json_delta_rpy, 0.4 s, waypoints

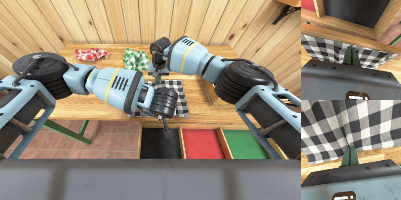R 639 -43 814, 4 0 -100, 3 100 0, 2. L 427 -38 816, 34 0 -94, 0 100 0, 3. Base. Head 0 55. Camera 203 0 1247, 57 0 -82, 0 -100 0

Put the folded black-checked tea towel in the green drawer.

{"right": {"position": {"x": 2.3, "y": 0.0, "z": 156.1}, "rotation": {"roll": 0.0, "pitch": 0.2, "yaw": 0.0}, "grip": 0.00}, "left": {"position": {"x": 1.6, "y": 0.1, "z": 153.4}, "rotation": {"roll": 0.1, "pitch": 10.8, "yaw": -0.3}, "grip": 0.00}, "base": {"forward": 0.1, "left": 0.0, "turn_left": 0.0}}
